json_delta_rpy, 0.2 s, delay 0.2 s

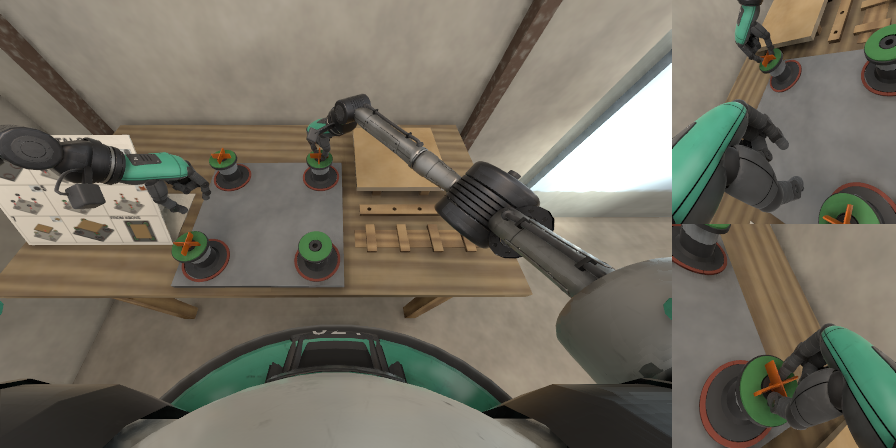R 642 50 103, 5 2 -100, 73 68 5, 7, tips 15 31 124, 16 63 125, 7 44 66, -10 42 59, -22 41 53. L 388 304 195, 0 0 -100, -71 70 0, 21, tips 15 -22 124, 15 -72 125, 6 -43 74, -10 -40 66, -21 -39 60. Base. Head 0 55. Camera 97 0 577, 52 0 -85, 0 -100 0

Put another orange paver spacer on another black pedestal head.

{"right": {"grip": 0.26, "thumb": {"thumb_x": 0.0, "thumb_y": -1.1, "thumb_z": -0.4}, "index": {"index_x": 0.5, "index_y": -1.7, "index_z": 0.3}, "middle": {"middle_x": 0.0, "middle_y": -0.6, "middle_z": 1.6}, "ring": {"ring_x": 0.0, "ring_y": 0.5, "ring_z": 2.2}, "little": {"little_x": -0.4, "little_y": -0.7, "little_z": 3.3}}, "left": {"grip": 0.22}}
